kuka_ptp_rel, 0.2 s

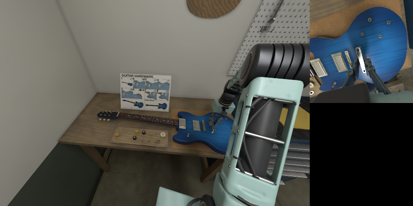R joints 3 36 -11 97 8 48 -22, 539 -103 100, 0 0 -100, 8 -100 0, 17. Torso joints 424. Base. Head 15 42. Camera 1 157 687, 72 19 -67, 26 -97 0

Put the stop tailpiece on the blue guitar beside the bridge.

PTP_REL {A1 0.09, A2 0.34, A3 0.05, A4 -0.21, A5 0.04, A6 -0.12, A7 -0.06}
GRIP(10.2)
